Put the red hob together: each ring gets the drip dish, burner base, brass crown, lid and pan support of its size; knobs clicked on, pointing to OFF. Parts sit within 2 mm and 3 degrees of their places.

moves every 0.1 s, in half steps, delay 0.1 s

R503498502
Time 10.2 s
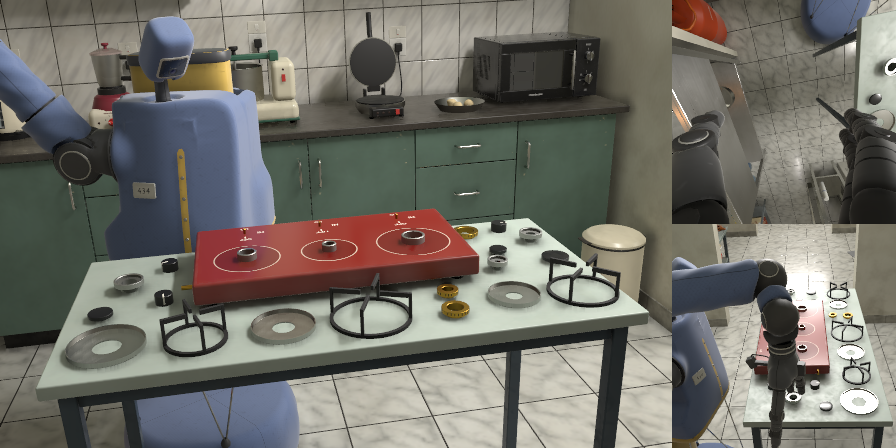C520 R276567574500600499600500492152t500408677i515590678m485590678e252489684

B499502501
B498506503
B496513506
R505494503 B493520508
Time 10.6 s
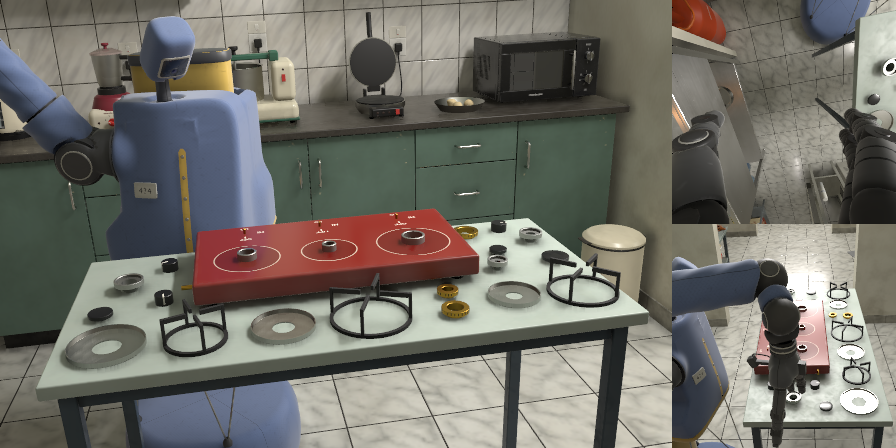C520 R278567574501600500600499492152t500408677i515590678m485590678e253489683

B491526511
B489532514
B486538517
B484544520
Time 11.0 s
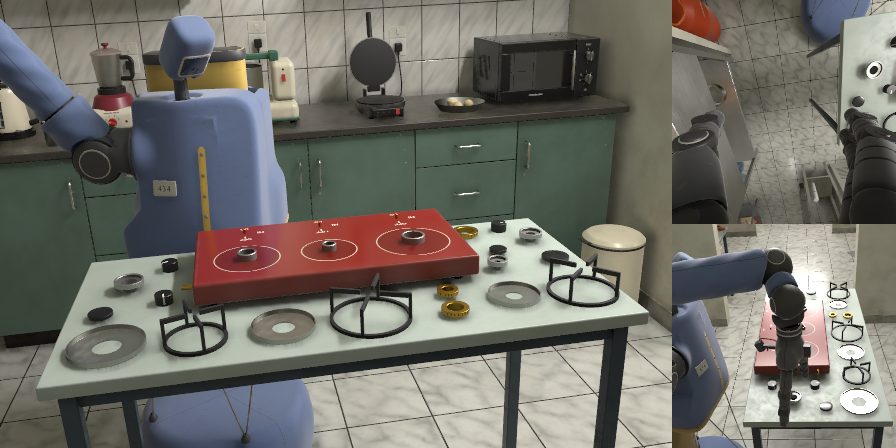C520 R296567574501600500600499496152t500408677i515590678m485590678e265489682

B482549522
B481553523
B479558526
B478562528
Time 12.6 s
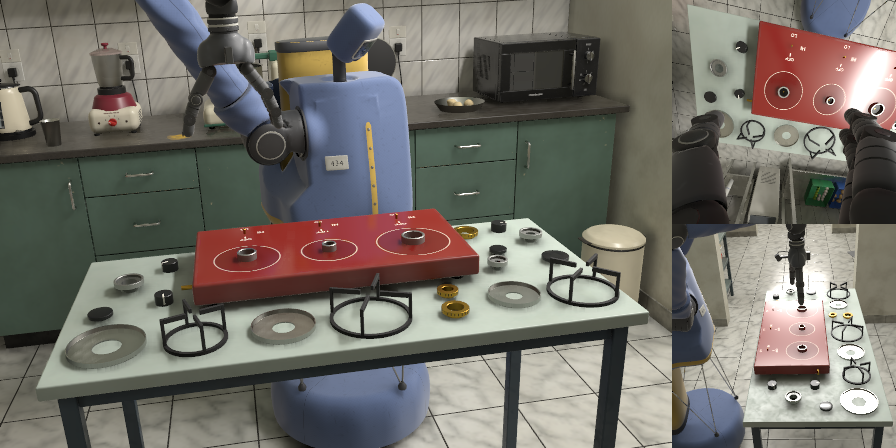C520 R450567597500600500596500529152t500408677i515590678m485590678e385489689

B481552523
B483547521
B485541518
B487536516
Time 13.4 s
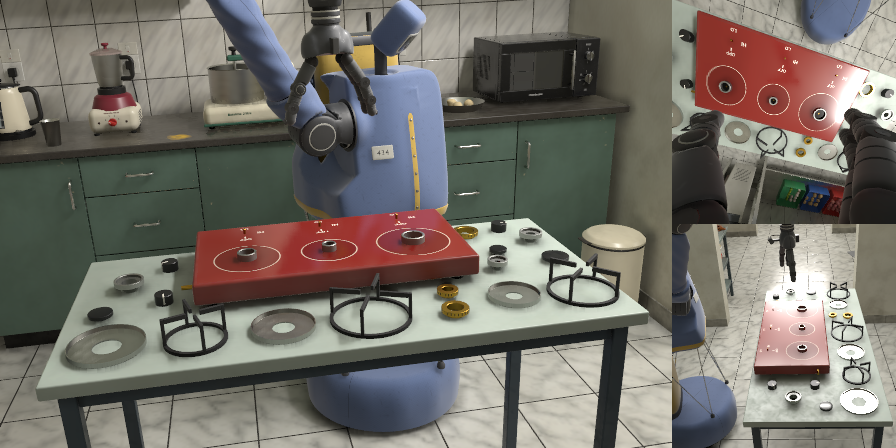C520 R497567615500600500592500538152t500408677i515590678m485590678e424489700

hold
hold
hold
hold
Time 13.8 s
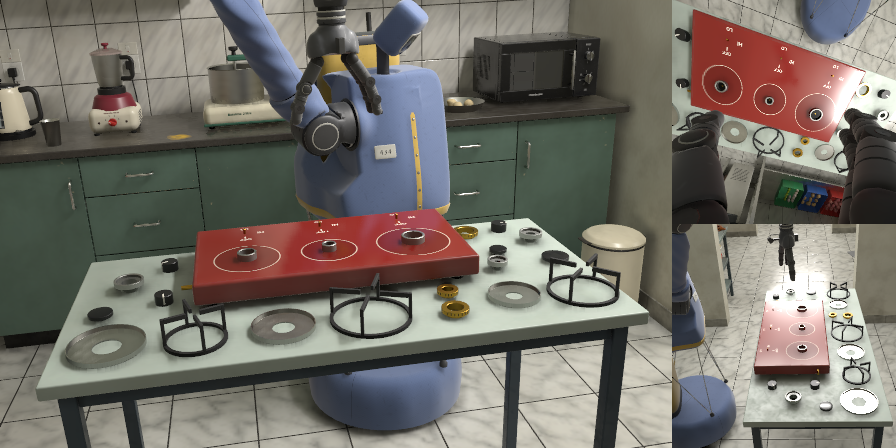C520 R498567616501600500592499539152t500408677i515590678m485590678e427489702

hold
hold
hold
hold
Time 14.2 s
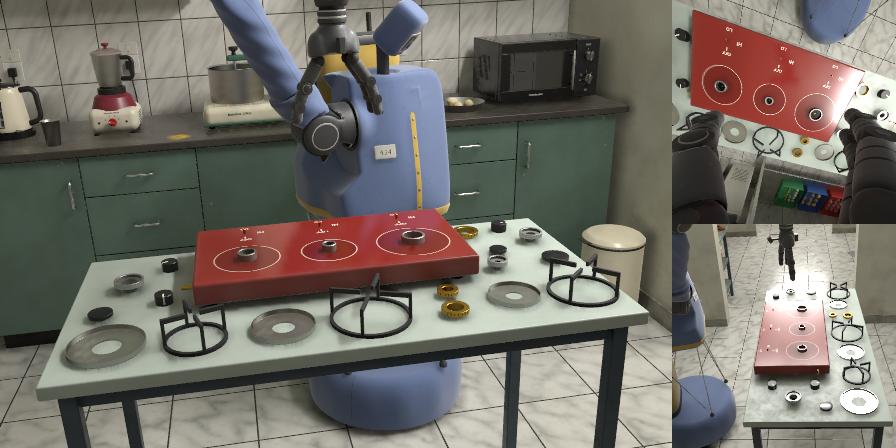C520 R499567616501600500592500539152t500408677i515590678m485590678e427489702

hold
hold
Re493500492
hold
Re490494490
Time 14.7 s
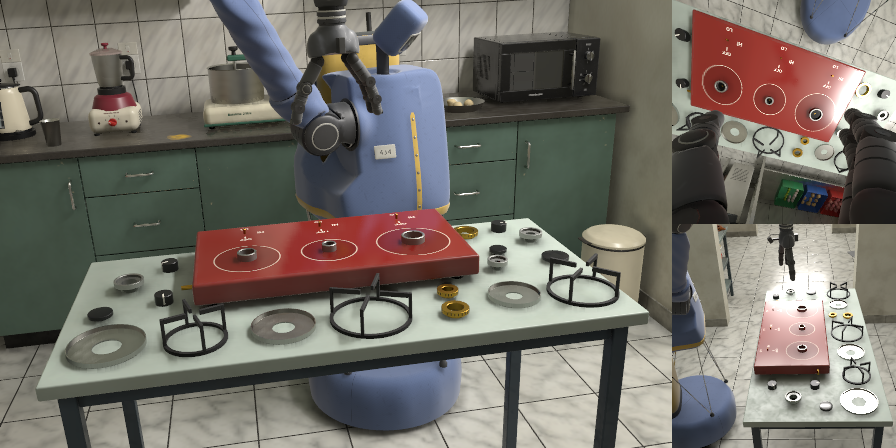C520 R498567616501600500592499539152t500408677i515590678m485590678e426489701

R503500504e486492488
Re485490487
Re483492486
Re483492486
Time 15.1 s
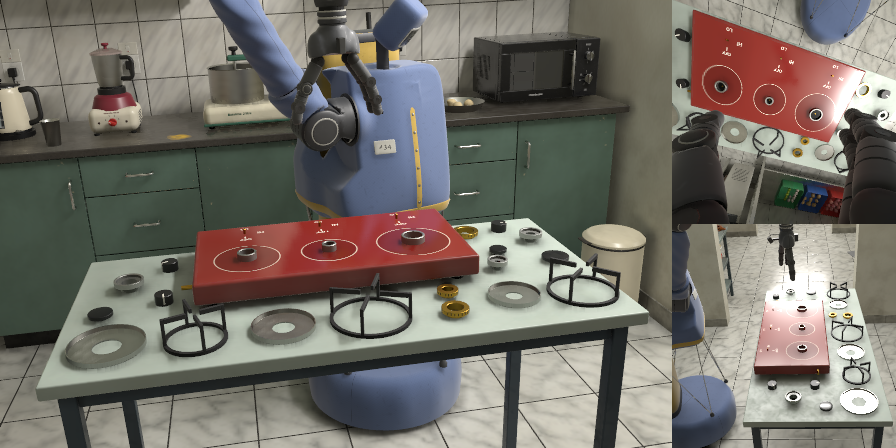C520 R499567616500600500592500539152t500408677i515590678m485590678e424487700

Re482490483
Re482488483
Re480484482
Re479484479
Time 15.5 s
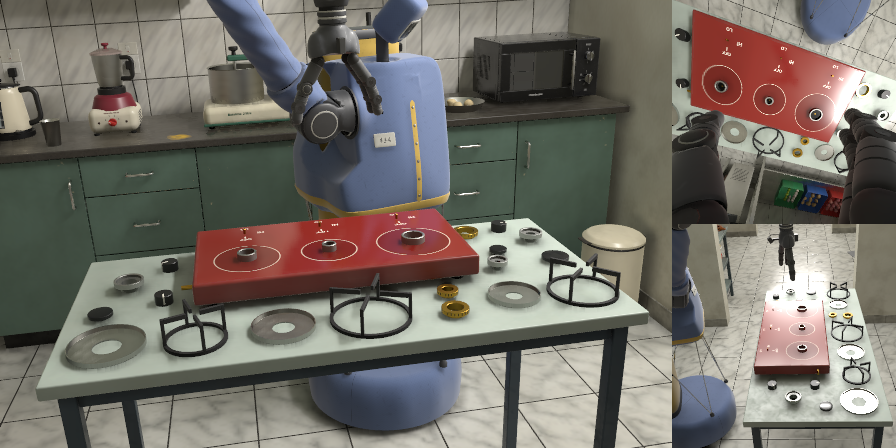C520 R499567616500600500592500539152t500408677i515590678m485590678e422484697

Re479484479
Re479482479
Re479482479
Re481480480
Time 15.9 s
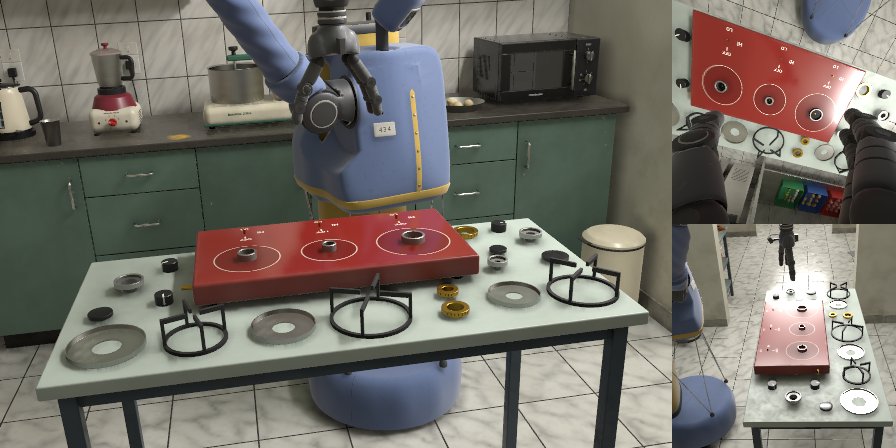C520 R498567616500600500592500539152t500408677i515590678m485590678e418479694

Re481482480
R501498503e482482479
Re484482480
Re483480481
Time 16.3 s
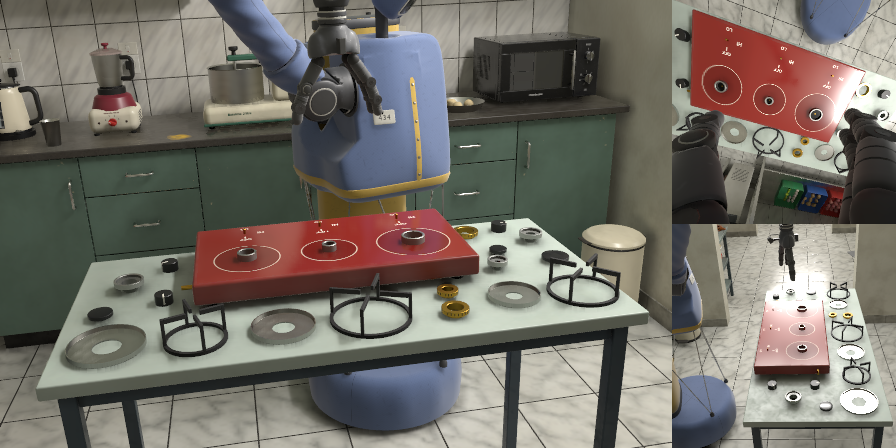C520 R498567616500600500592500539152t500408677i515590678m485590678e415474690

Re484480480
Re484480480
Re486480481
Re487480481
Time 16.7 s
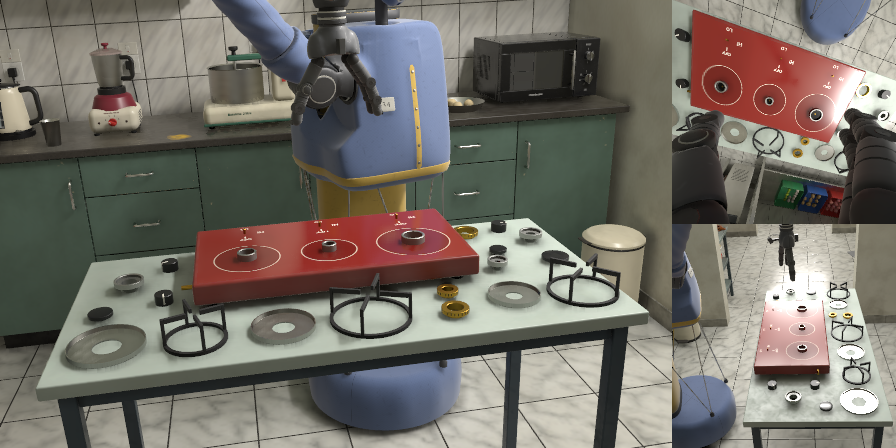C520 R498567616500600500592500539152t500408677i515590678m485590678e413469687

Re487482481
Re487482481
Re488482480
Re490480481
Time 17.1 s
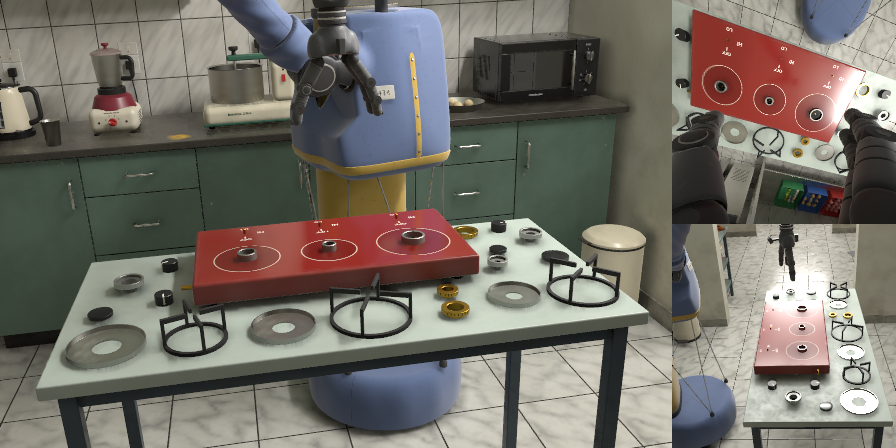C520 R498567616500600500592500539152t500408677i515590678m485590678e411464683

Re490480481
Re490480481
Re490480481
R502496505e490482481
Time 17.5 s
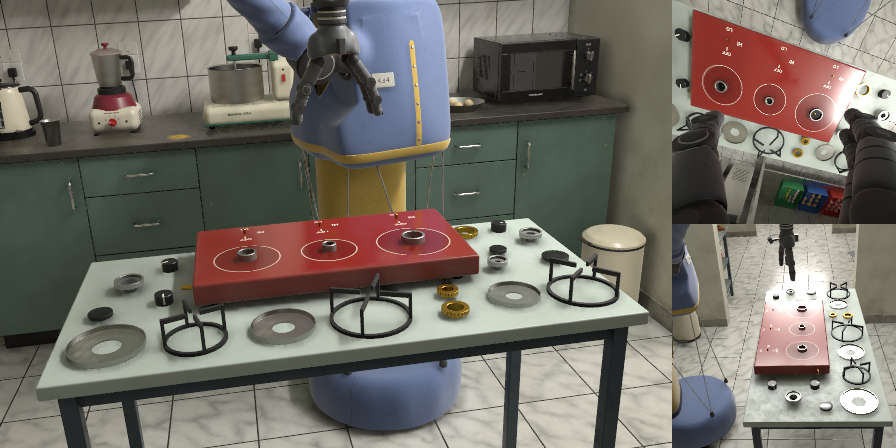C520 R498567616500600500592500539152t500408677i515590678m485590678e410458680

Re492482482
R501494503e493484484
R501496503e494488485
Re493492487
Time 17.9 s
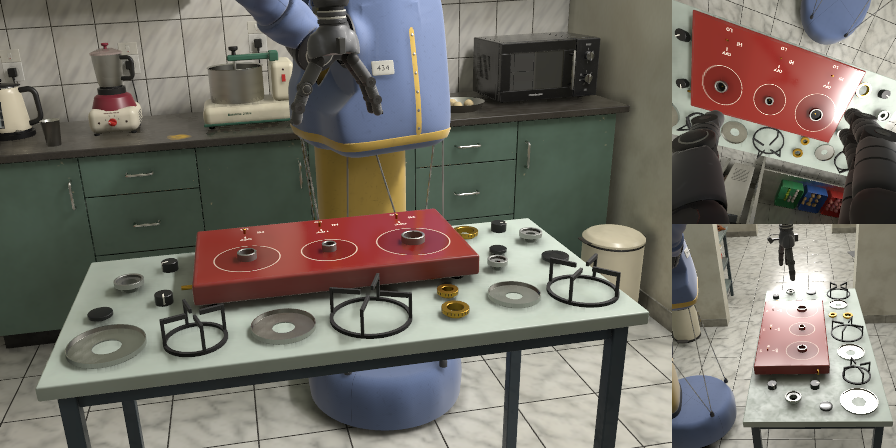C520 R498567616500600500592500539152t500408677i515590678m485590678e409453676

Re494492490
Re496494491
Re495496493
hold
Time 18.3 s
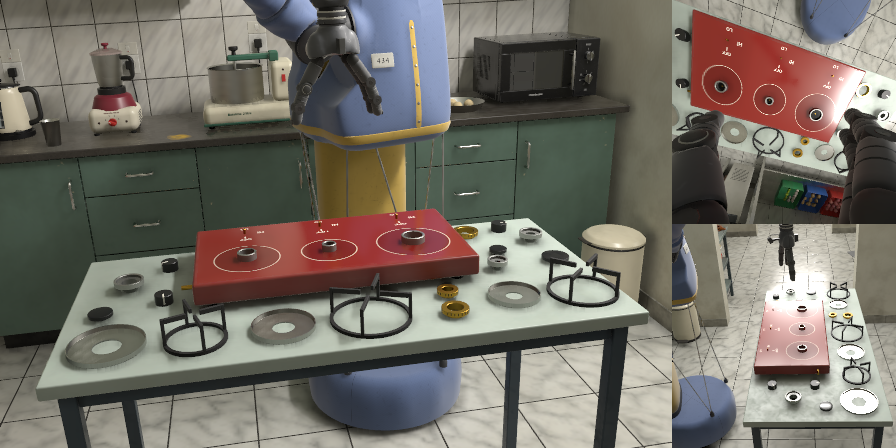C520 R498567616500600500592500539152t500408677i515590678m485590678e409451674

Re496500495
hold
R503494504
hold
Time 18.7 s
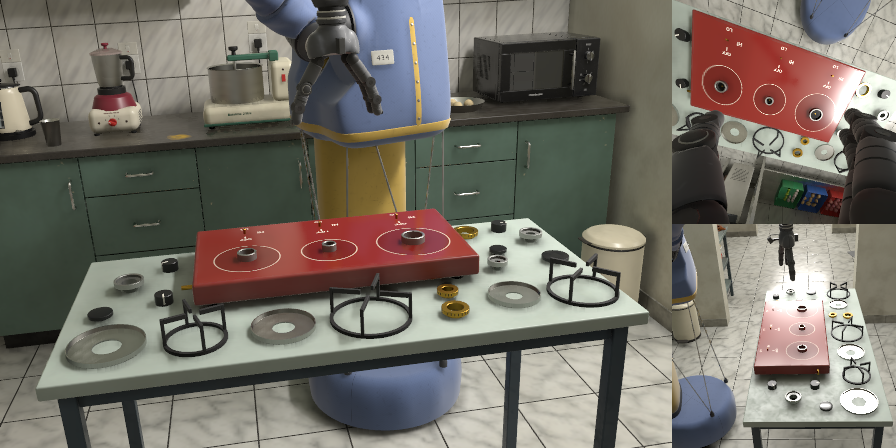C520 R498567616501600500592499539152t500408677i515590678m485590678e409450674

hold
R501496503
hold
R500498500t500505500i500495500m500495500
R497504489
R492510477500498500500t500504500i500496500m500496500
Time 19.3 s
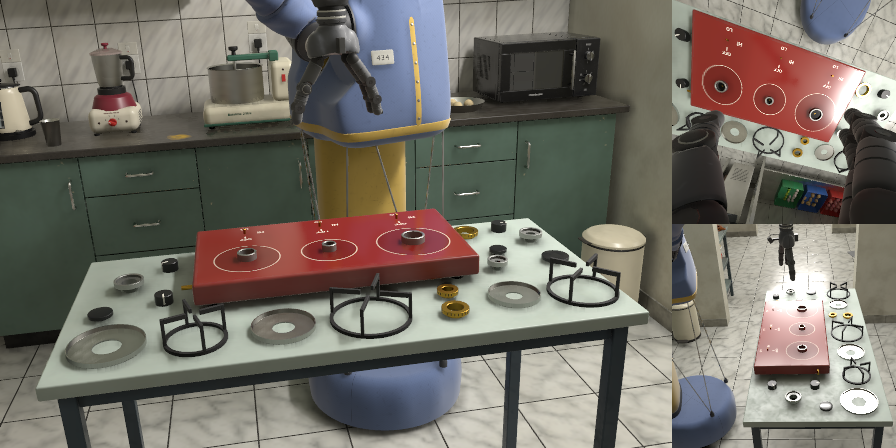C520 R498567616501600500592499539152t500410677i515589678m485589678e409450674

R489518462500496500500i500501500m500501500
R484524447500492500500t500507503i500494502m500494502
R477530434499490502500t500501500i500499500m500499500
R475534426497490501500t500507502i500494502m500494502
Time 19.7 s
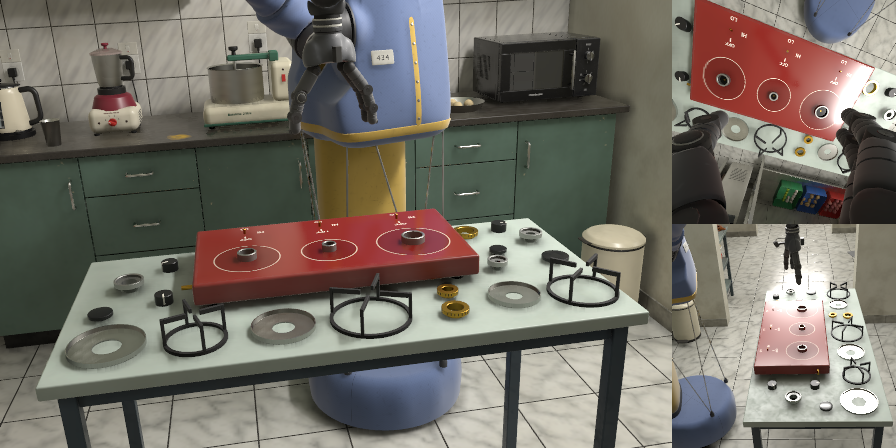C520 R496571607501600501591499542147t500415678i515585679m485585679e410452670

R476536425498488499500t500515503i500489503m500489503
R476536425498486499500t500498499i500502499m500502499
R474536424497486501500t500501500i500499500m500499500
R472538423497486501500t500492497i500507497m500507497
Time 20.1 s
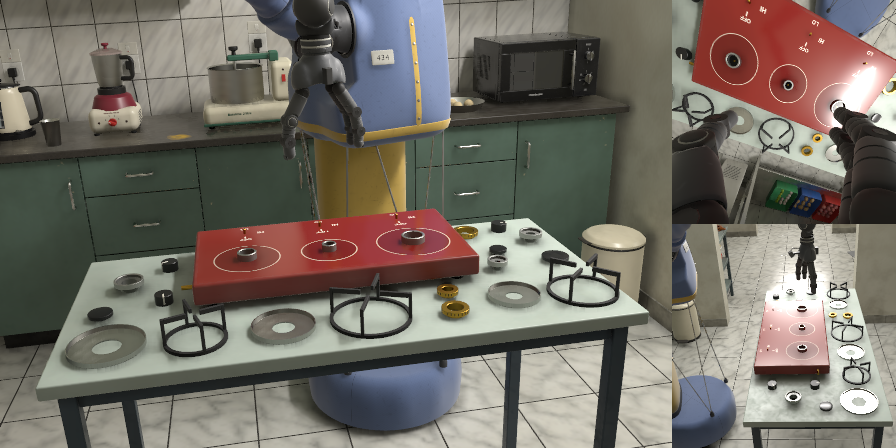C520 R490580591501600501587499550129t500425680i515577681m485577681e414455663

R472538423497484501500t500495498i500503498m500503498
R472538423497482501500
R472538423496484500500
R473536421496484500500
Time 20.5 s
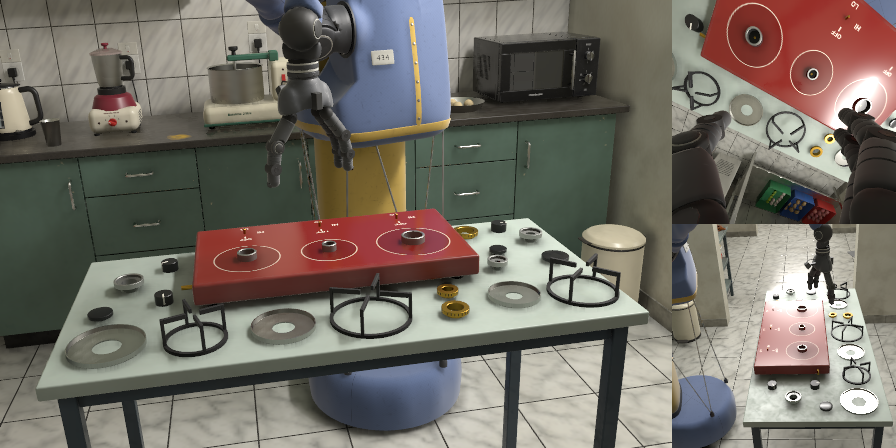C520 R483588574500600501580499559143t500417677i515582678m485582678e421459656

R472536423497484501500
R474538424497482501500
R474544428497484501500
R477552434497484501500
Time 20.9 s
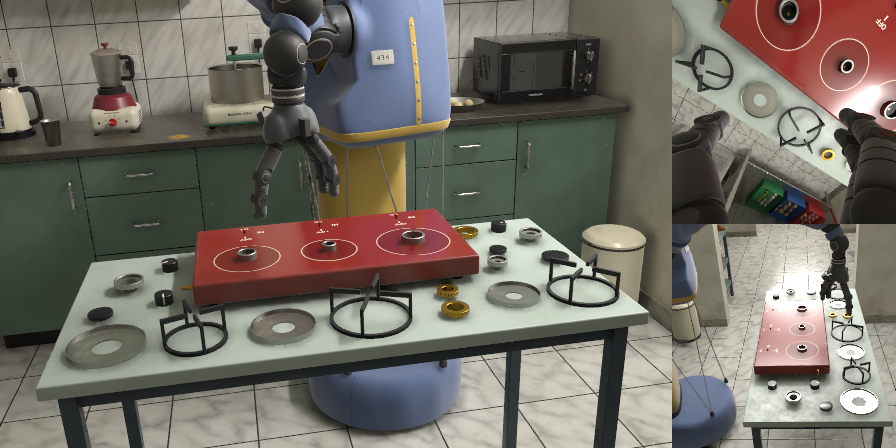C520 R477597557500600501573499569144t500416677i515583678m485583678e428465648

R479562443497486501500
R484570454496486500500e520560456
R488578468496488500500
R491580479496488500500
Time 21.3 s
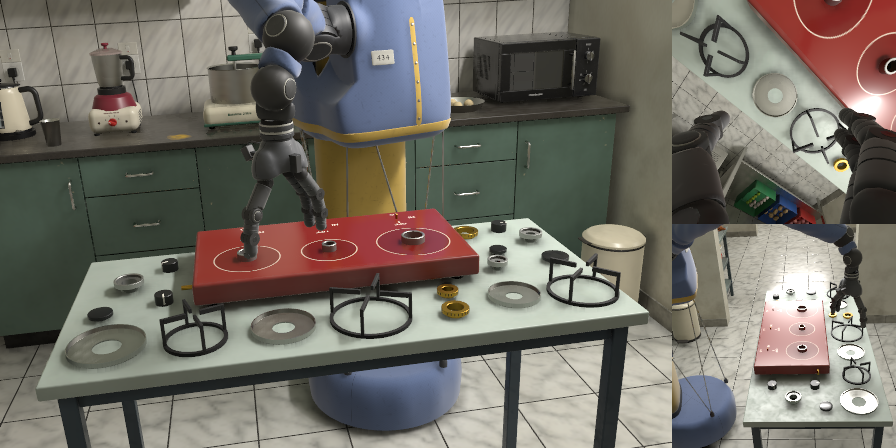C520 R472611544500600501565499576144t500416677i515583678m485583678e435474639

R497572489498490499500
R501558498498494499500
R501544503
R503530504497498501500
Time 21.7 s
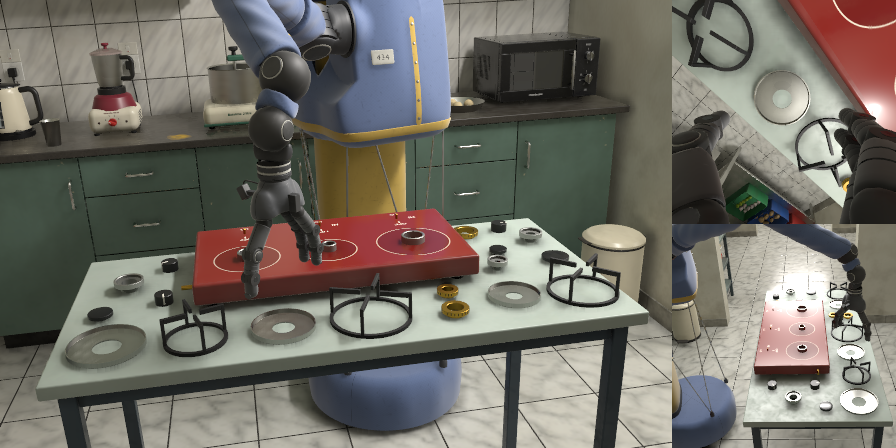C520 R471625541500600501559499580144t500416677i515583678m485583678e437483633

R503514504
hold
hold
hold
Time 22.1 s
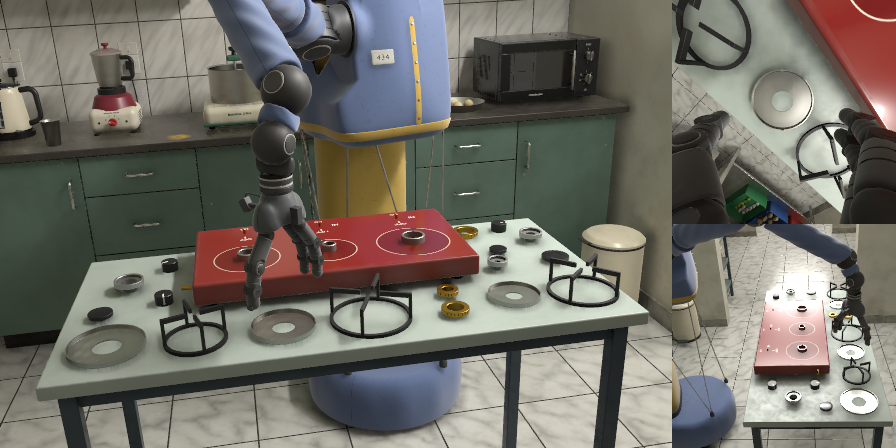C520 R471631541500600500558500581144t500416677i515583678m485583678e437485632

hold
hold
R501494503
R502492505
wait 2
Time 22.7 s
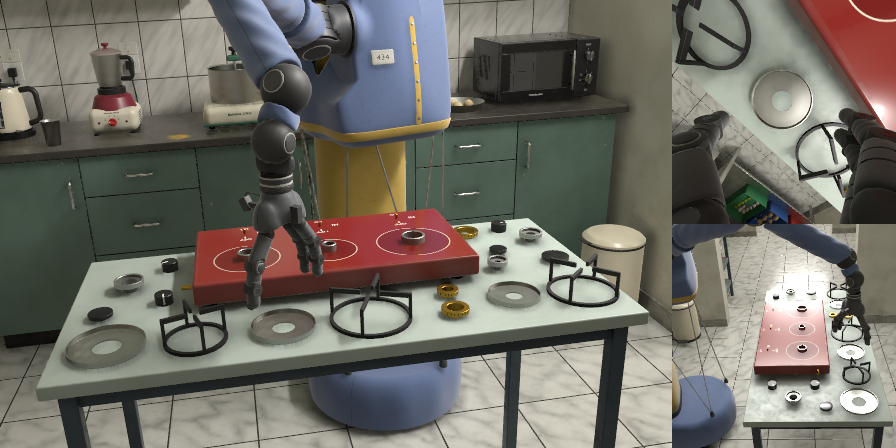C520 R471631541500600500558501581144t500416677i515583678m485583678e437485633

hold
R499504502
R499512502
R496522503
R495528502
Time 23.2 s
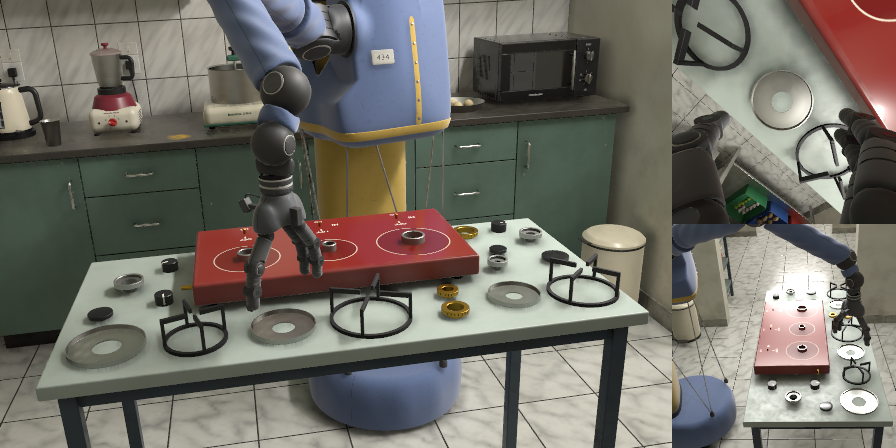C520 R471632541500600500558501581144t500416677i515583678m485583678e437486632

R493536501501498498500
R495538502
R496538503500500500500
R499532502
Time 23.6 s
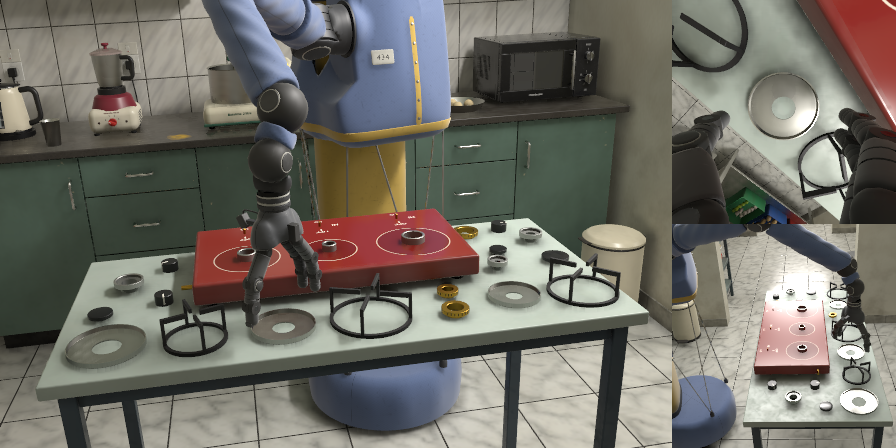C520 R469639540500600500558500582144t500416677i515583678m485583678e438491630

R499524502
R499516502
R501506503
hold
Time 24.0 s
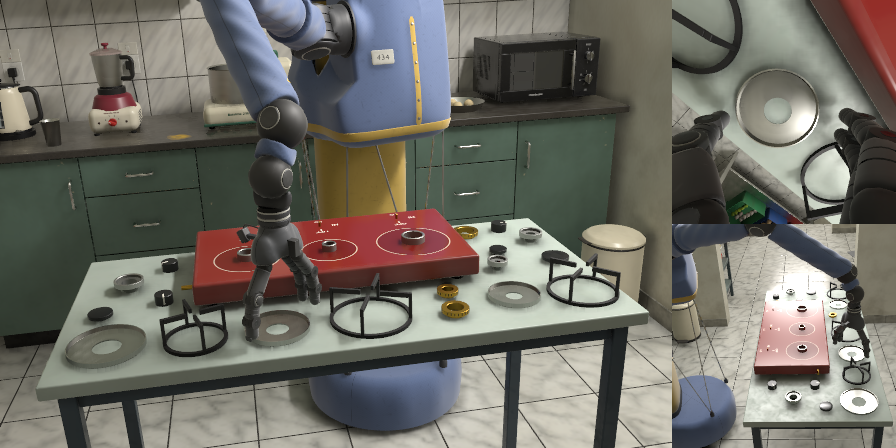C520 R469647540500600500558500581144t500416677i515583678m485583678e438495629

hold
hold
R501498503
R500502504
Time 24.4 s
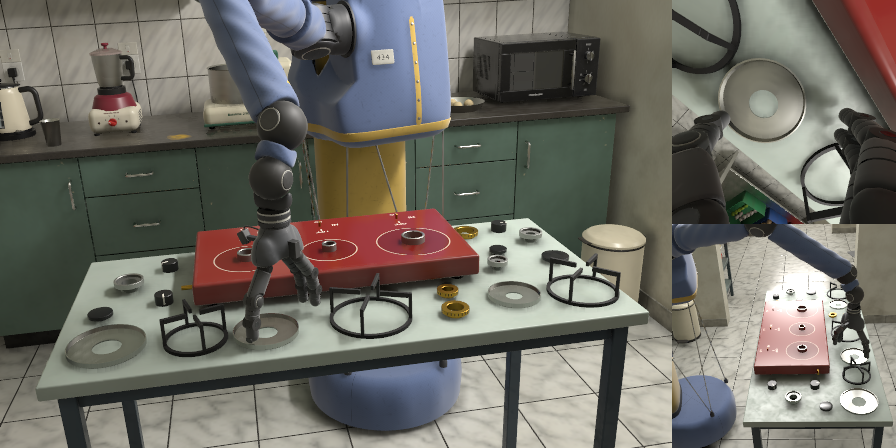C520 R469647540500600500558500581144t500416677i515583678m485583678e438495629

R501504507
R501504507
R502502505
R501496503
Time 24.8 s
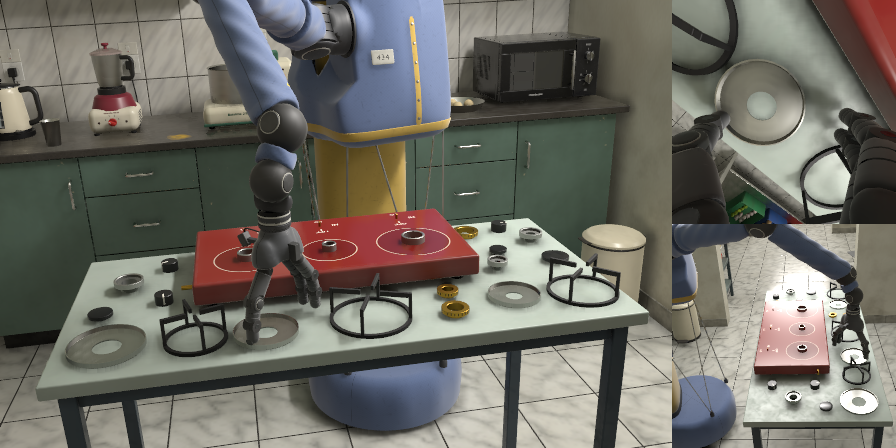C520 R469648541500600500558500581144t500416677i515583678m485583678e438495628

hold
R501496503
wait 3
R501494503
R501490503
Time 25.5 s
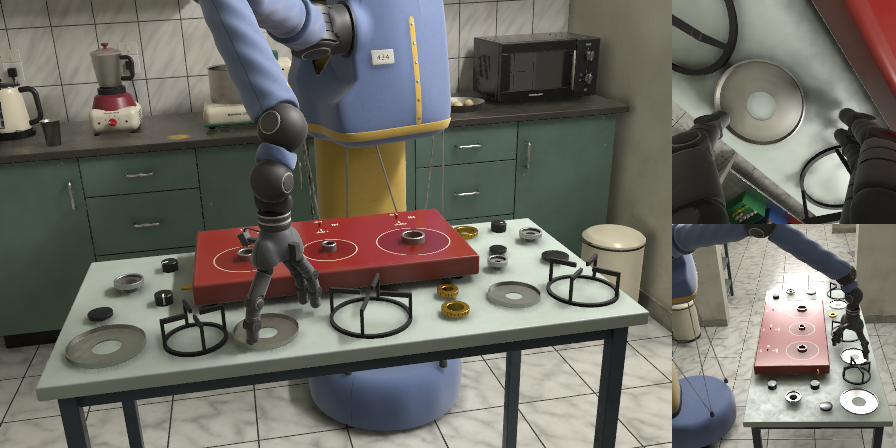C520 R469648541500600500558500581145t500415677i515583678m485583678e438495628

R501486503
R499480502
R494476499
R485480494
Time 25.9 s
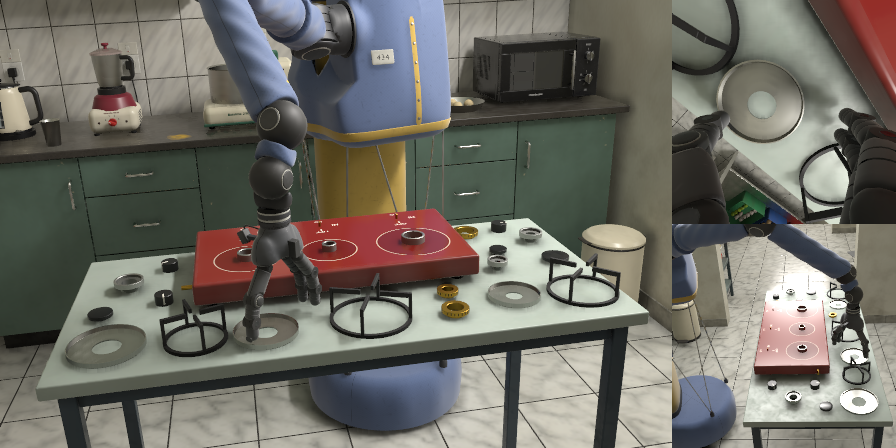C520 R469647541500600500558500581144t500415677i515583678m485583678e438494629

R476486489
R475492488
R476498489
R480504491
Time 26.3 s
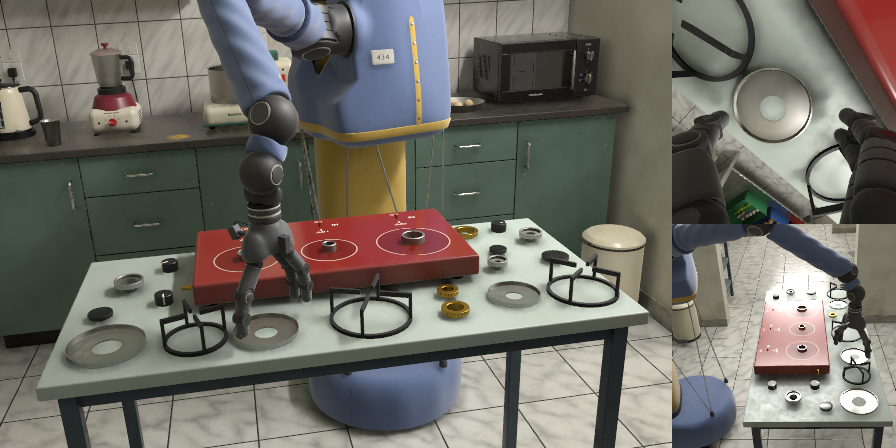C520 R464644539500600500558500581144t500415677i515583678m485583678e437494630

R485508494
R494510499
R499510502
R501506503
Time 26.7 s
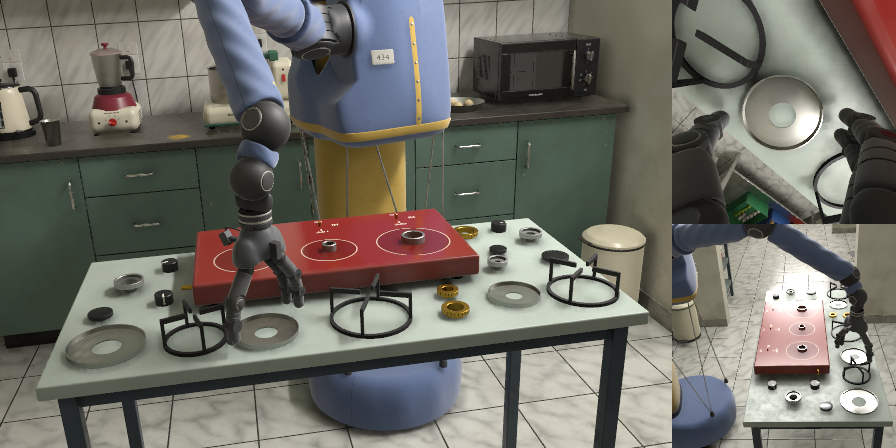C520 R461646537500600500558500581144t500415677i515583678m485583678e437496629

hold
hold
hold
R502496501
R502500501
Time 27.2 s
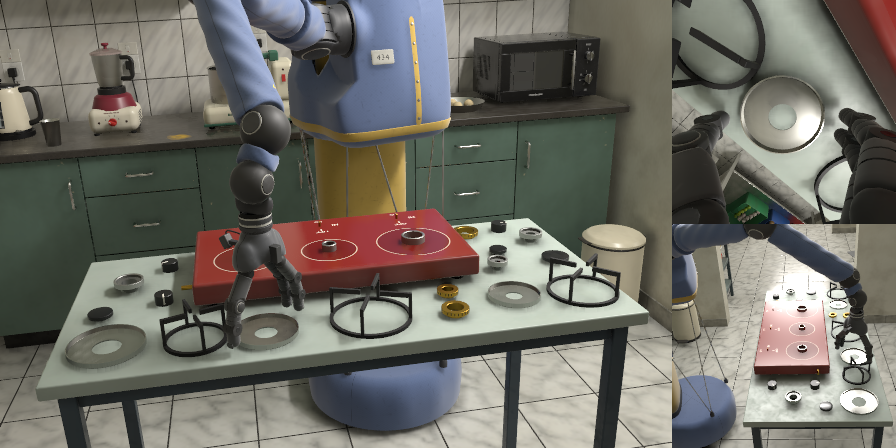C520 R461648537500600500558500581144t500415677i515583678m485583678e437496629

R502502501
R501504503
R501502503
R501502503
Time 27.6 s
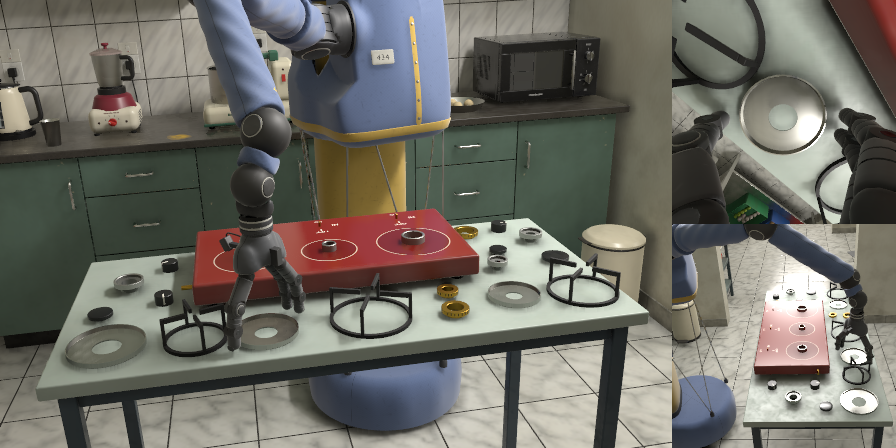C520 R461649537500600500558500581144t500415677i515583678m485583678e437497628

R501502503
R501502503
R501502503
R501502503
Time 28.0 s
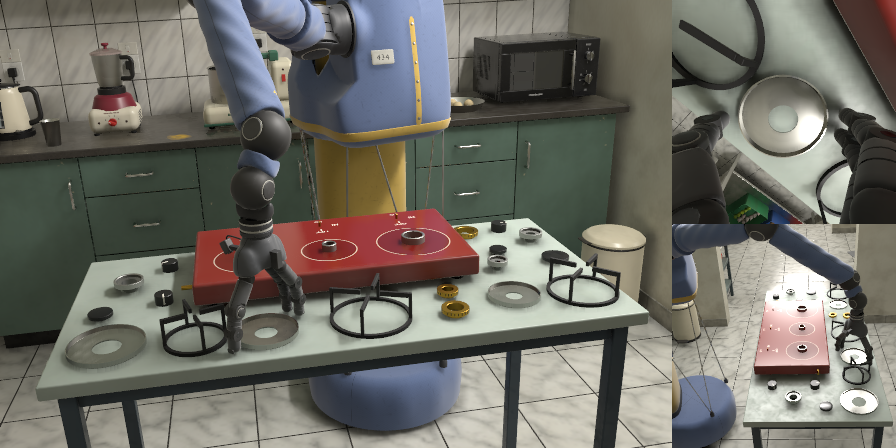C520 R461650537500600500558500581144t500415677i515583678m485583678e437498628

R501504503
R501504503
hold
R501496503
hold
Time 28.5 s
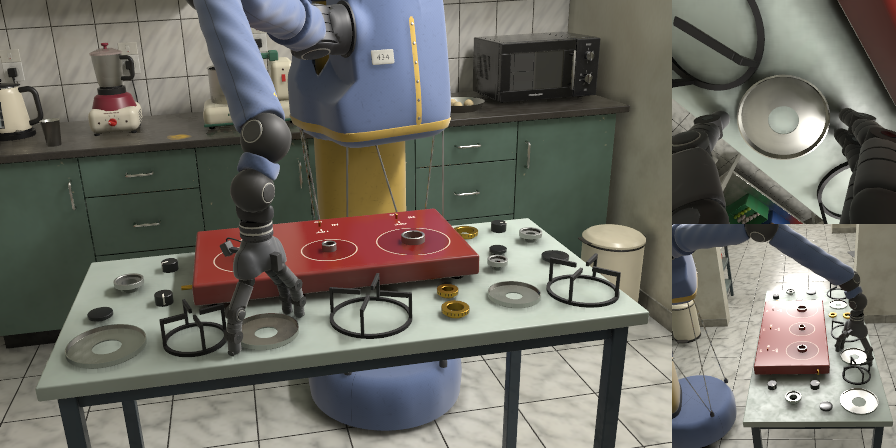C520 R461651537500600500558500581145t500415677i515583678m485583678e438499627

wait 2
Rt500500499
hold
Rt500508500i500493500m500493500
Rt500513500i500488500m500488500
Ri500488500m500488500
Rt500508500i500488500m500488500
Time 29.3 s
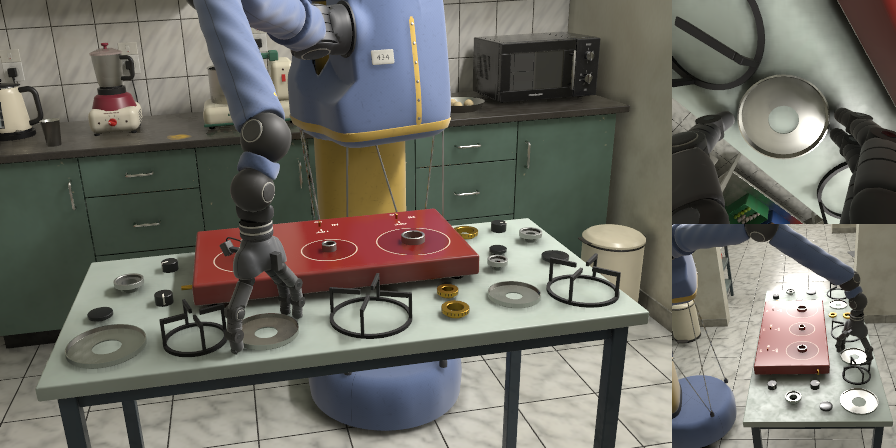C520 R461651537500600500558500581127t500424676i515574678m485574678e437499628

R501498503t500505500i500495500m500495500
Rt500505500i500494500m500494500
Rt500496501i500497501m500497501
Rt500502502i500493501m500493501
Rt500510502i500489501m500489501
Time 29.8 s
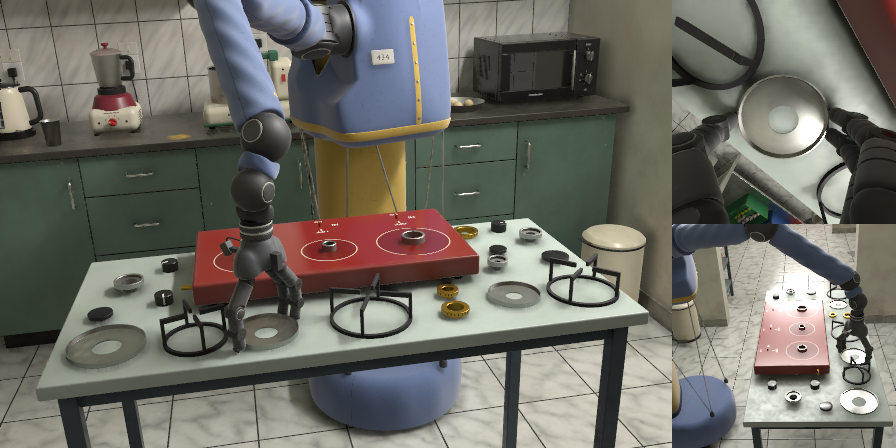C520 R461651537500600500558499581119t500426677i515568678m485568678e438499628

R501498503t500514502i500487501m500487501
Rt500515501i500485500m500484500
R501496503t500517501
R501492503
R501482503
R499468502
R499452502
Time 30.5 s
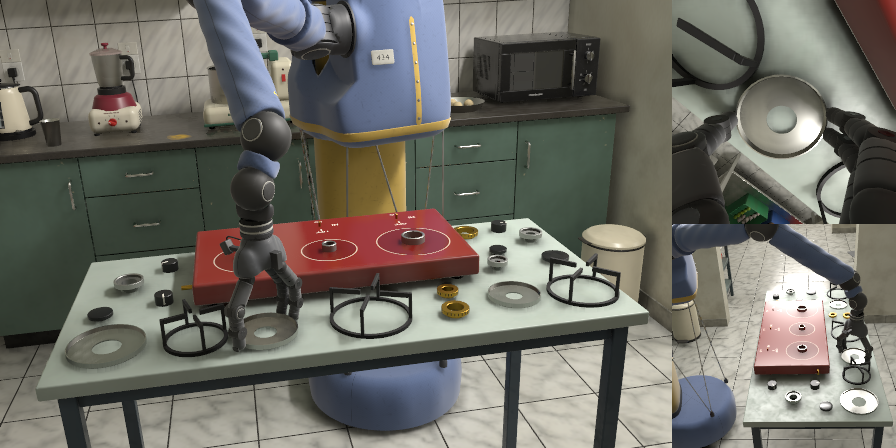C520 R461650537500600500558500581115t500427677i515564678m485565678e437498628

R502440501
R502434501
R502428501
R501424507
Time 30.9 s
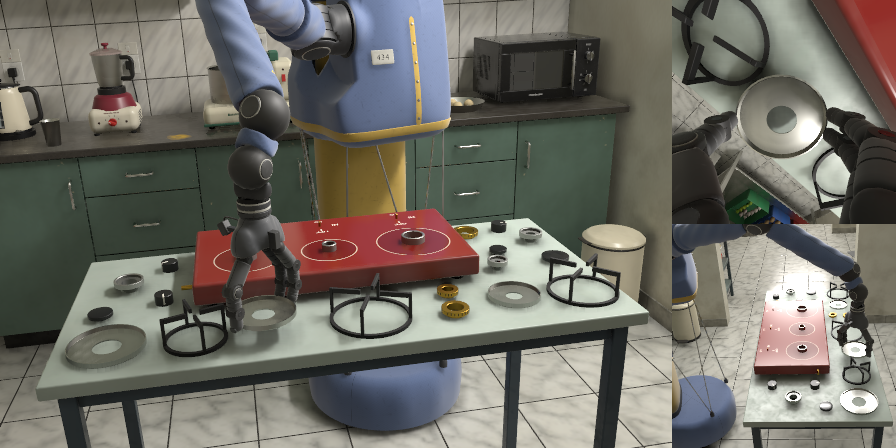C520 R461639536500600500558500581115t500427677i515564678m485565678e436491631

R499424518
R491434532
R485458551
R483478564
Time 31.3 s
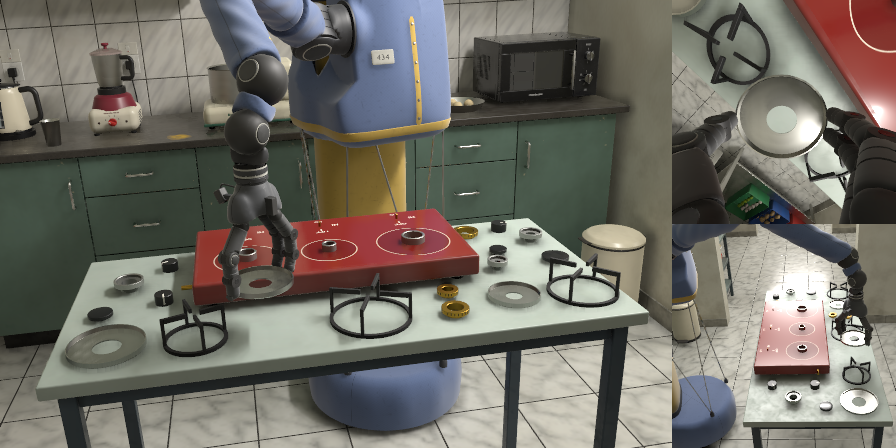C520 R460625540500600500558500581115t500427677i515564678m485565678e433481636

R481490574
R480492576
R482492577500500500500
R484494578
